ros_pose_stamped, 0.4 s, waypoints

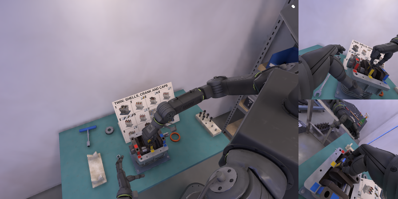R 433 64 229, 0 0 -100, 34 94 0, 8, tips 12 25 104, 14 53 106, 5 38 55, -8 35 49, -18 34 44. L 416 206 227, 13 -92 -36, -98 -7 -20, 81, tips 12 25 95, 18 -104 95, 3 -104 96, -10 -104 93, -24 -101 75. Base. Camera 138 363 976, 48 -50 -72, -75 -66 -4
right_pose: {position: {x: 0.4328, y: 0.0644, z: 0.2289}, orientation: {x: -0.172, y: -0.985, z: -0.001, w: 0.001}}
right_gripper: {position: 0.0082}
right_thumb: {thumb_x: 0.0122, thumb_y: 0.0246, thumb_z: 0.1044}
right_index: {index_x: 0.0138, index_y: 0.0528, index_z: 0.1056}
right_middle: {middle_x: 0.0053, middle_y: 0.0379, middle_z: 0.0546}
right_ring: {ring_x: -0.0085, ring_y: 0.0351, ring_z: 0.0488}
right_little: {little_x: -0.0184, little_y: 0.0340, little_z: 0.0443}
left_pose: {position: {x: 0.4164, y: 0.2057, z: 0.2265}, orientation: {x: 0.563, y: -0.601, z: 0.466, w: 0.324}}
left_gripper: {position: 0.0806}
left_thumb: {thumb_x: 0.0124, thumb_y: 0.0251, thumb_z: 0.0950}
left_index: {index_x: 0.0176, index_y: -0.1035, index_z: 0.0953}
left_middle: {middle_x: 0.0034, middle_y: -0.1039, middle_z: 0.0962}
left_ring: {ring_x: -0.0104, ring_y: -0.1045, ring_z: 0.0928}
left_little: {little_x: -0.0244, little_y: -0.1007, little_z: 0.0752}
base: {forward: 0.0000, left: 0.0000, turn_left: 0.000}

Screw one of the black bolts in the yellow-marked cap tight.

right_pose: {position: {x: 0.4331, y: 0.0645, z: 0.2288}, orientation: {x: -0.172, y: -0.985, z: -0.001, w: 0.001}}
right_gripper: {position: 0.0000}
right_thumb: {thumb_x: 0.0024, thumb_y: 0.0311, thumb_z: 0.1045}
right_index: {index_x: 0.0233, index_y: 0.0461, index_z: 0.1052}
right_middle: {middle_x: 0.0053, middle_y: 0.0379, middle_z: 0.0562}
right_ring: {ring_x: -0.0085, ring_y: 0.0355, ring_z: 0.0503}
right_little: {little_x: -0.0182, little_y: 0.0336, little_z: 0.0449}
left_pose: {position: {x: 0.4164, y: 0.2056, z: 0.2265}, orientation: {x: 0.563, y: -0.601, z: 0.466, w: 0.324}}
left_thumb: {thumb_x: 0.0129, thumb_y: 0.0258, thumb_z: 0.0940}
left_index: {index_x: 0.0175, index_y: -0.1038, index_z: 0.0948}
left_middle: {middle_x: 0.0035, middle_y: -0.1047, middle_z: 0.0964}
left_little: {little_x: -0.0243, little_y: -0.1003, little_z: 0.0758}
